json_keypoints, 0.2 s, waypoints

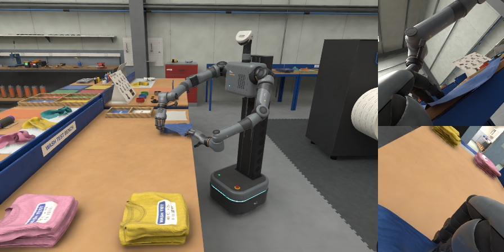R 754 -41 45, 4 4 -100, 69 72 6, 0, tips 15 45 123, 24 52 125, 6 52 126, -13 48 121. L 599 92 -27, 20 -77 -61, -20 58 -79, 80, tips 16 1 123, 28 -96 124, 6 -97 124, -17 -95 121. Base. Camera 1422 1278 606, -52 -78 -35, -83 55 1
{"right": {"points": [749.0, -45.9, 164.4, 746.9, -48.6, 44.0, 760.7, -34.1, 45.1], "thumb": [14.6, 45.4, 123.1], "index": [23.9, 52.3, 125.5], "middle": [5.6, 52.0, 126.5], "ring": [-12.6, 47.7, 121.1]}, "left": {"points": [575.1, 184.5, 46.5, 589.2, 121.4, -66.3, 608.8, 63.4, 13.2], "thumb": [16.2, 0.6, 123.4], "index": [28.1, -95.6, 124.4], "middle": [5.6, -97.0, 124.4], "ring": [-16.9, -95.4, 120.8]}, "base": [0.0, 0.0, 0.000]}

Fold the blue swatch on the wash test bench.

{"right": {"points": [750.7, -44.7, 164.7, 747.7, -48.5, 44.3, 761.5, -34.0, 45.2], "thumb": [21.7, 77.7, 105.9], "index": [22.0, 28.6, 114.6], "middle": [5.6, 38.8, 119.5], "ring": [-13.1, 47.6, 121.2]}, "left": {"points": [575.9, 183.2, 45.9, 590.0, 121.1, -67.1, 609.4, 63.2, 10.1], "thumb": [16.3, 0.6, 123.4], "index": [27.8, -94.6, 124.6], "middle": [5.6, -94.5, 124.2], "ring": [-17.0, -94.4, 120.8]}, "base": [-0.2, 0.0, -0.001]}
